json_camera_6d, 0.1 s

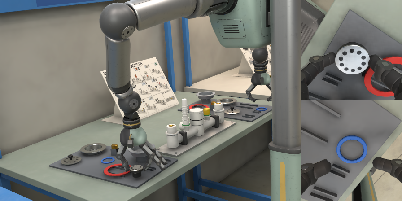R 553 2 2140, 9 96 25, 99 -5 -14, 53, tips 0 -36 133, 23 102 129, 0 35 134, -23 99 132. L -50 229 1477, 9 96 25, -99 5 16, 43, tips 0 32 145, 23 -95 135, 0 -28 146, -23 -96 135. Base. Camera 641, -9 -96 -25
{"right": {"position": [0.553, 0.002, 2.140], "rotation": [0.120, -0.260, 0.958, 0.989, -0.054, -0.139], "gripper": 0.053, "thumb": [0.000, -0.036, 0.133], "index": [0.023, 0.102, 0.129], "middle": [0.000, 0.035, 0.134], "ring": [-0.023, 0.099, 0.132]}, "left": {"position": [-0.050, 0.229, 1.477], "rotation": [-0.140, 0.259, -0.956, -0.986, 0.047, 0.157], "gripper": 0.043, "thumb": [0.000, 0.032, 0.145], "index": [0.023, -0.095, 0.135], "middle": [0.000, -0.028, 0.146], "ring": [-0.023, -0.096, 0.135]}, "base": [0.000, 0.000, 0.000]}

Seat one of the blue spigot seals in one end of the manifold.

{"right": {"position": [0.553, 0.001, 2.140], "rotation": [0.120, -0.260, 0.958, 0.989, -0.054, -0.139], "gripper": 0.054, "thumb": [0.000, -0.036, 0.133], "index": [0.023, 0.102, 0.129], "middle": [0.000, 0.035, 0.134], "ring": [-0.023, 0.102, 0.129]}, "left": {"position": [-0.051, 0.217, 1.475], "rotation": [-0.140, 0.259, -0.956, -0.986, 0.048, 0.158], "gripper": 0.028, "thumb": [0.000, 0.023, 0.143], "index": [0.023, -0.088, 0.140], "middle": [0.000, -0.016, 0.143], "ring": [-0.023, -0.090, 0.140]}, "base": [0.000, 0.000, 0.000]}
